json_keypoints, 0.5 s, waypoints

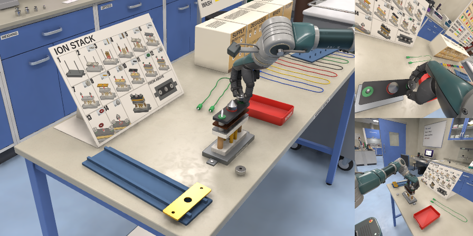R 438 -427 144, 1 1 -100, 72 -69 0, 27, tips 15 24 124, 24 66 126, 6 66 125, -10 43 56, -22 41 51. Base. Camera 167 528 636, 38 -78 -50, -90 -44 0
{"arm": {"points": [436.9, -428.9, 264.2, 421.3, -411.1, 144.2, 455.4, -443.5, 144.2], "thumb": [14.6, 23.8, 124.5], "index": [23.6, 65.8, 125.6], "middle": [6.1, 65.7, 125.5], "ring": [-10.3, 43.0, 55.9], "little": [-21.9, 41.4, 51.1]}, "base": [0.0, 0.0, 0.000]}

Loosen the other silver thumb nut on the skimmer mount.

{"arm": {"points": [436.5, -428.4, 263.8, 447.2, -404.4, 144.1, 428.6, -451.2, 143.6], "index": [23.8, 70.4, 125.6], "middle": [6.1, 70.6, 124.6], "ring": [-10.2, 39.3, 64.8], "little": [-21.3, 39.3, 57.5]}, "base": [-0.4, 0.7, 0.000]}
